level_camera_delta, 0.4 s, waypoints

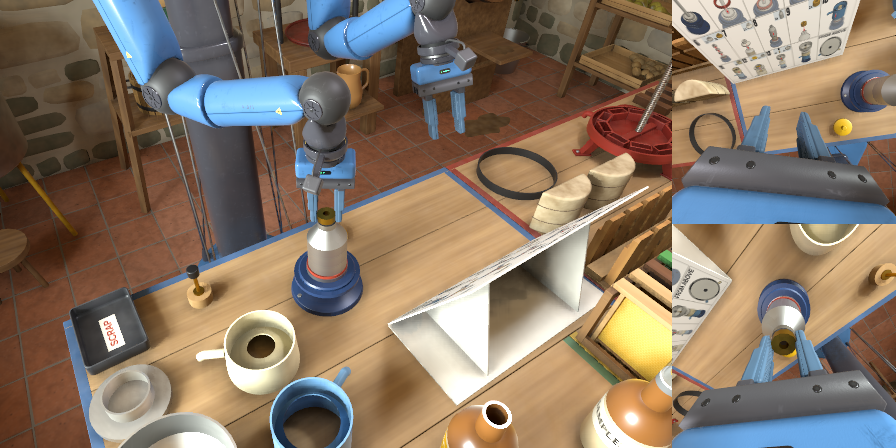R -14 567 623, 0 100 0, -100 0 1, 33. L 206 475 752, 21 94 -27, -97 17 -17, 39. Base. Camera 776, 0 69 72, 100 -1 0

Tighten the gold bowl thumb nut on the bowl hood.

R499501500500602500490 L500500500 B500500500
